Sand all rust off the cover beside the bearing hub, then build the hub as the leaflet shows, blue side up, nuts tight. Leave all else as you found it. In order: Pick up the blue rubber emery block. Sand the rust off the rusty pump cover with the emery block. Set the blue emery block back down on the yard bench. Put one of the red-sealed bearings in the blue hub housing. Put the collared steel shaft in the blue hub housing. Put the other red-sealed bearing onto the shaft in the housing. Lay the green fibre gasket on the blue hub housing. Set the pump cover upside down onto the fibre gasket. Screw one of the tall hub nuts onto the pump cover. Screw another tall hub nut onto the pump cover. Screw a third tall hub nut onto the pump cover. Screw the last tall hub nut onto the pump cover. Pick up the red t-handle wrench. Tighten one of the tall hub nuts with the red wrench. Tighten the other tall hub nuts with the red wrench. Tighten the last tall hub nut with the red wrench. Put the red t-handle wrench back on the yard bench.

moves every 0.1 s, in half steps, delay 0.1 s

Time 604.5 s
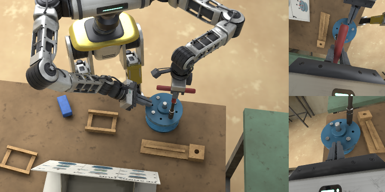C558 R525892492583555497496499400003e430814471 L544850476500600500510501599017e593810527

hold
hold
L500504500500498500500
L502504500500494500500
L502504500500492500500
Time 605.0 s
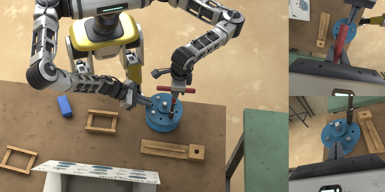C558 R525892492583555497496499400003e430814471 L544850476500600500508500600017e593810527

L502504500500490500500
L502502500500490500500
L502504500500490500500
hold
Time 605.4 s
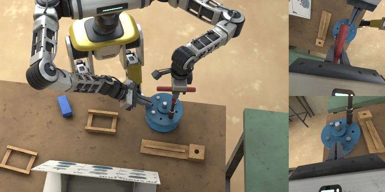C558 R525892492583555497496499400003e430814471 L544850476499600499502501600017e593810528

L502504500500504500500
L502504500500512500500
L498504500500516498500
L499502496502516499500
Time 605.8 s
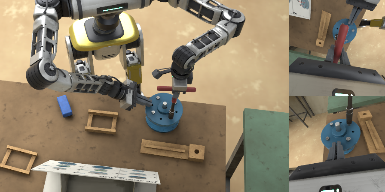C558 R525892492583555497496499400003e430814471 L544850476500600499507501600017e594811528

L502500500500514500500
L502500500500512500500
L502502500500512500500
L500504498
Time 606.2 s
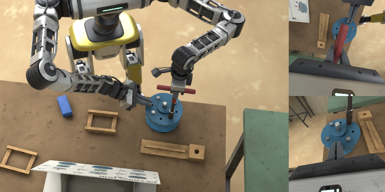C558 R525892492583555497496499400003e430814471 L544851476499600499516501599017e594811528

L498506500500496498500
L498506500500490498500
L502504500500488500500
hold
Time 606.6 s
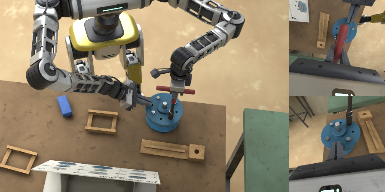C558 R525892491583555497496499400003e430814471 L544852476500600499512501599017e593811528

L502500500500496500500
hold
hold
hold
L503500497502504500500
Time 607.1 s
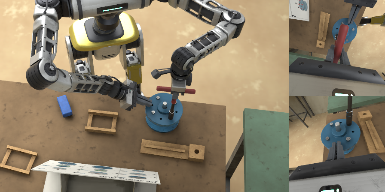C558 R525892491583555497496499400003e430814471 L544852476500600499510501599017e594812528

L499500498502510499500
L500500500500512498500
L500498500500510498500
L502498500500506500500
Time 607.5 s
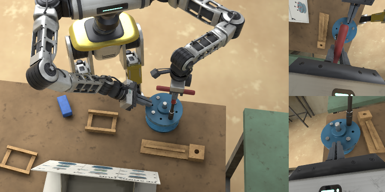C558 R525892491583555497496499400003e430814471 L544852476500600499517501599017e593812527

hold
hold
L502498500500506500500
L502498500500512500500
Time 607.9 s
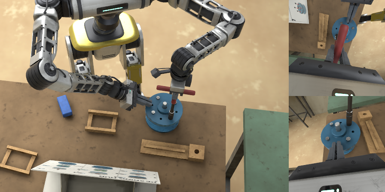C558 R525892491583555497496499400003e430814471 L544852476500600499518501598017e593812528

L500498500500514498500
L500498500500514498500
hold
hold
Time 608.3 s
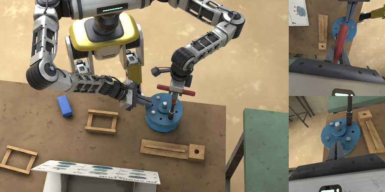C558 R525892491583555497496499400003e430814471 L544852476499600499525501597017e594812528

L500498500500510498500
L500498500500514498500
L502498499502516500500
L500498500500516500500
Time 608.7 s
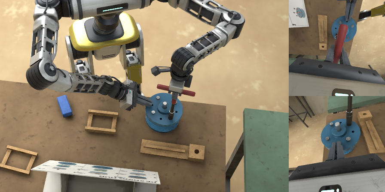C558 R525892491583555497496499400003e430814471 L544852476500600499529501596018e593812528

L500498500500514500500
hold
hold
L500498500500512500500
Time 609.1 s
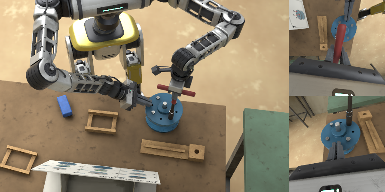C558 R525892491583555497496499400003e430814471 L544852476500600500532500595018e593812527

L500498500500516500500
L500498500500516500500
L500498500500516500500
hold
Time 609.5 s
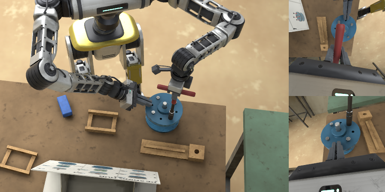C558 R525892491583555497496499400003e430814471 L544852476500600500537500593020e593812527

hold
L500498502500512500500
L500498502500516500500
L500500500500518500500
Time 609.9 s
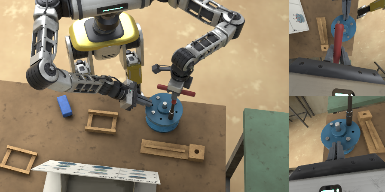C558 R525892491583555497496499400003e430814471 L544852476500600500540500592020e593812527

L500500500500518500500
hold
hold
L500500500500512500500
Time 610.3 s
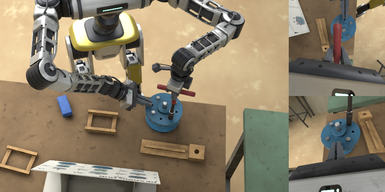C558 R525892491583555497496499400003e430814471 L544852476500600500545500589021e593812527

L500500500500516500500
L500500500500518500500
L498500500500518500500
hold
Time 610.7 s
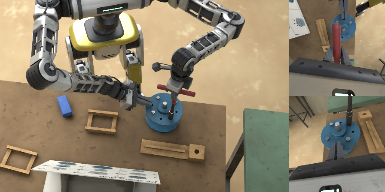C558 R525892491583555497496499400003e430814471 L544852476500600499550501587023e593812527

hold
L500500502500504500500
L500500502500498500500
L500500500500492500500
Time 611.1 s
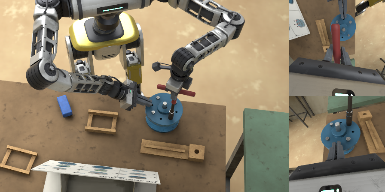C558 R525892491583555497496499400003e430814471 L544852476500600499548501587023e593812527

L500500500500488500500
L500500500500488500500
L500500500500488500500
L502500500500488500500
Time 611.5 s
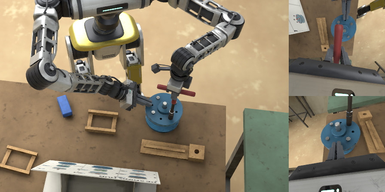C558 R525892491583555497496499400003e430814471 L544852476500600499538501593020e593812527

L502500500500488500500
L502500499502490500500
L502500499502490500500
L502500500500488500500
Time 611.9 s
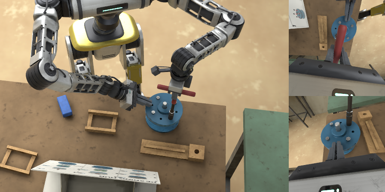C558 R525892491583555497496499400003e430814471 L544852476500600500529500596018e593813527

L502500499500488500500
L502500500500492500500
hold
hold
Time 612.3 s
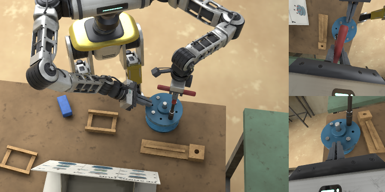C558 R525892491583555497496499400003e430814471 L544852476499600499522501598017e594813528

hold
L502496500
L502492500
L502488499
L500488498
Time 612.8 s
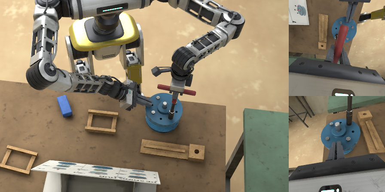C558 R525892491583555497496499400003e430814471 L544851476499600499522501598017e594812528

L500488498
L500488500500500498500
L500490498
hold
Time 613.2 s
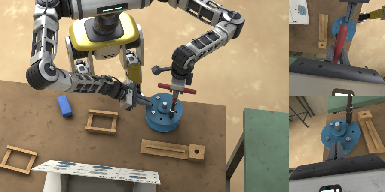C558 R525892491583555497496499400003e430814471 L544849476500600500522500598017e593811527

hold
L498500500
hold
L500498502500498500500
L502494509500494500500
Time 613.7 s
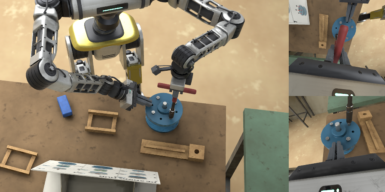C558 R525892491583555497496499400003e430814471 L544848476500600500522500598017e593811527

L504490517500488500500e511488515
L506488526500484500500
L504492534500482500500
L504496536500480500500
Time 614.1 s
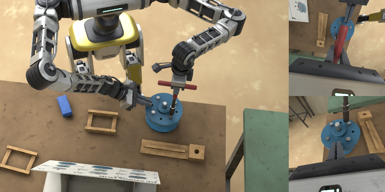C558 R525892491583555497496499400003e430814471 L545847481500600499513501599017e596809531

L504500536502480500500
L504500536502480500500
L497500536500480500500
L488500532500480500500
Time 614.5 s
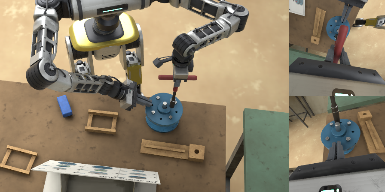C558 R525892491583555497496499400003e430814471 L546847489500600499498501600017e599810535

L477500527500478500500
L468500521500478500500
L464500520500480500500
L465502516502480500500
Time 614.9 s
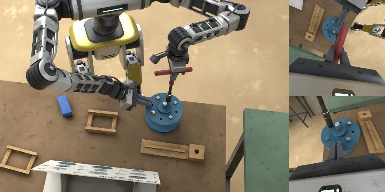C558 R525892491583555496496499400003e430814471 L540847494501600499482501598017e598809534

L468504515502482500500
L472506512500484500500
L481508510500486502500
L488508507500490502500
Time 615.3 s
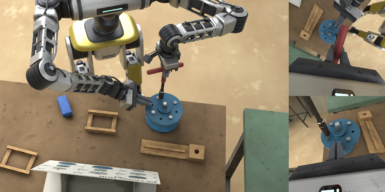C558 R525892491583555497496499400003e430814471 L534848497501600500470501596017e596809531

L491506504500494500500
hold
L498500500
hold
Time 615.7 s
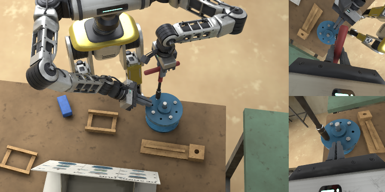C558 R525892491583555496496499400003e430814471 L532849499500600499465501594017e595809530

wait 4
L502500499
L504500499
hold
hold
L500500498
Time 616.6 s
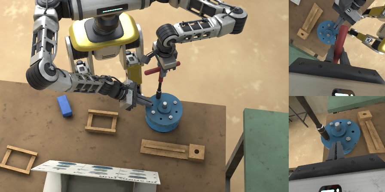C558 R525892491583555496496499400003e430814471 L533849498500600499466501594017e596809531

hold
hold
hold
L500500500
hold
L498500500
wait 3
L500500500500498500500
L500502500500494500500
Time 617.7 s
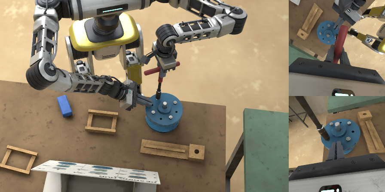C558 R525892491583555496496499400003e430814471 L532849499500600499466501594017e595809530

L502502500500490500500
L502504500500490500500
L500504498500490500500
L501504496502492500500
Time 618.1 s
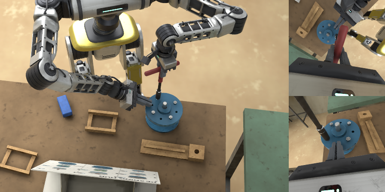C558 R525892491583555496496499400003e430814471 L532850499500600499460501591017e596809531

hold
L500502500500504500500
L500502500500512500500
L500504500500516500500
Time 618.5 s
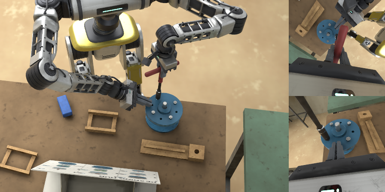C558 R525892491583555496496499400003e430815471 L532850498500600499458501591017e596809531

L500504500500514500500
L500502500500514500500
L500502498500514500500
L500504498500512500500
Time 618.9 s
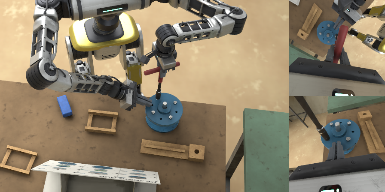C558 R525892491583555496496499400003e430814471 L532850499501600499469501595017e595810530

hold
L500502498500496500500
L504502499500490502500
L504502499500488502500
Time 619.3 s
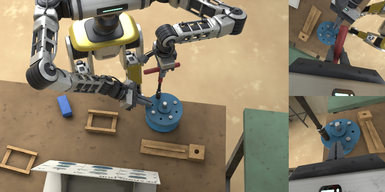C558 R525892491583555496496499400003e430814471 L532850499501600499472501596017e595810530

L500502500500490500500
hold
hold
hold
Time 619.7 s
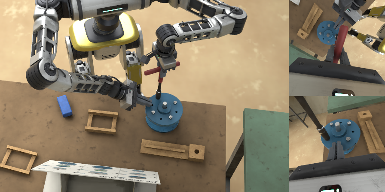C558 R525892491583555496496499400003e430814471 L532850499501600499465501594017e596810531

hold
L501502496502496500500
L501502496502492500500
L500504500500490500500
L500502500500490500500
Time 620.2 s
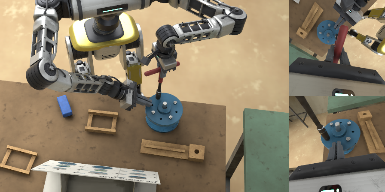C558 R525892491583555496496499400003e430814471 L532850498501600500462500592017e595810530

L500502500500492500500
L504502501500492502500
L504502501500500502500
L500502498502508500500
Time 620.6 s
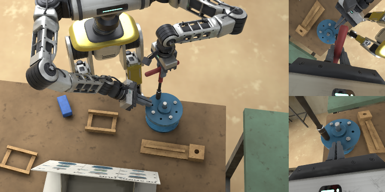C558 R525892491583555496496499400003e430814471 L533850499500600499457501590017e596810531

L499502498502514499500
L500502500500514500500
L500504500500514500500
L500502500500514500500
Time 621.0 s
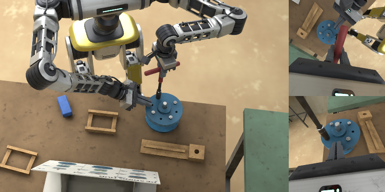C558 R525892491583555496496499400003e430814471 L533850499500600499465501594017e596810531

L501502496502514500500
L501500496502510500500
L500500500500500500500
L500502502498492500500
